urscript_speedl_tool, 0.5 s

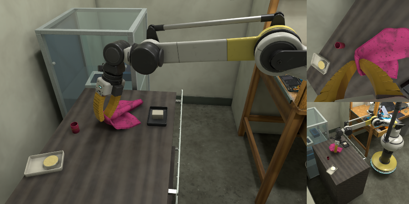R -198 538 661, -31 95 -8, 64 27 72, 7. Camera 594, -1 58 82, 100 2 0

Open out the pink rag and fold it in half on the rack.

speedl(in_tool([-0.005, -0.044, 0.073, 0.11, 0.04, -0.05]), a=5)
rq_move(237)
